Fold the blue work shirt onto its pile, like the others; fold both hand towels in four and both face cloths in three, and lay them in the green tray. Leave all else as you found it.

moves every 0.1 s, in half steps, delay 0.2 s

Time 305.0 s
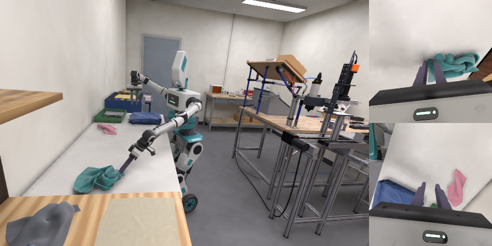C517 R392596671500600499415499447032e401545745 L419660491445583485505486401020e503588558

hold
L500504502500500498500
hold
hold
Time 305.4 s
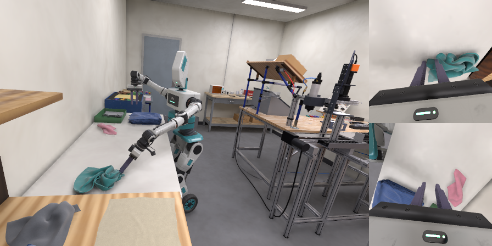C517 R392596671500600499415499447032e401545745 L419659491446583485505486401029e503588558

L500504502500500500471
hold
hold
hold
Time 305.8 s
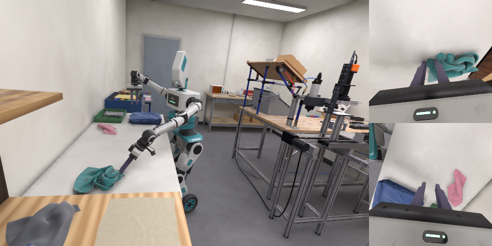C517 R392596671500600499415499447032e401545745 L419659491446583485505485401029e503588558

hold
L500504500
L500506502
hold
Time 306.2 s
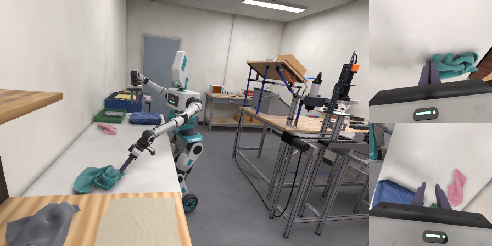C517 R392596671500600499415499447032e401545745 L419660491446583485505485401003e503588558

L500506500
L498508500
hold
L500506502
L500508502
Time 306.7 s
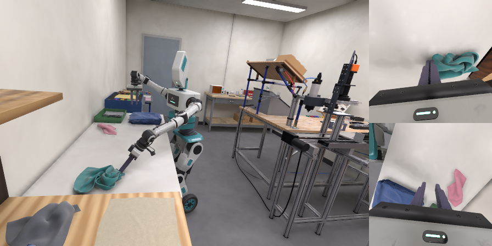C517 R392596672500600499415499447032e401545745 L419660491446583485505485401003e502589559

hold
hold
hold
hold
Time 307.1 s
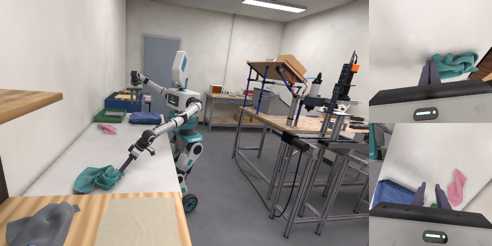C517 R392596672500600499415499447032e401545745 L419660491446582485505485401003e502589559

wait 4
L500510502
hold
hold
L503488507500502498500
L506464511500504498500
L512436514498504500500
L516418518496504499500
L517412521494508501500
